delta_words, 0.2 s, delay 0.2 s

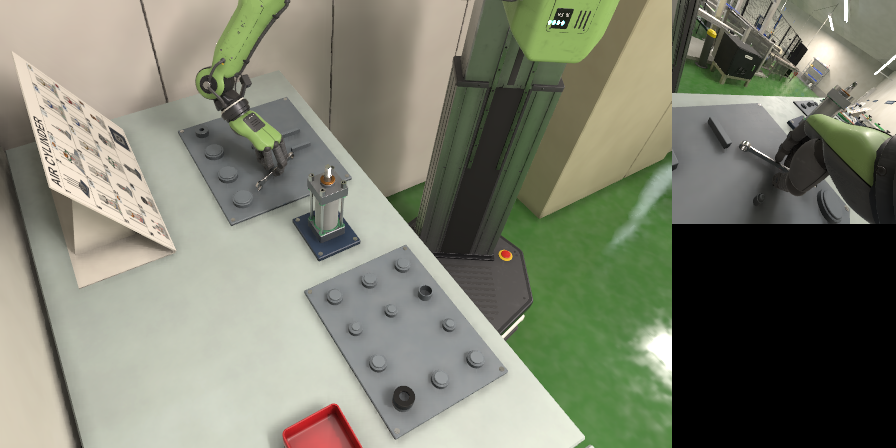R -118 861 882, 12 98 -14, 80 -18 -57, 16, tips 15 32 124, 24 62 126, 6 62 125, -10 40 66. Base. Camera 881, 2 77 64, 100 -3 0

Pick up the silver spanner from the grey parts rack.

R left 6 up 1 away 4 tipaway 0 open 5t500498500i500502500m500502500r500499500 B500500500
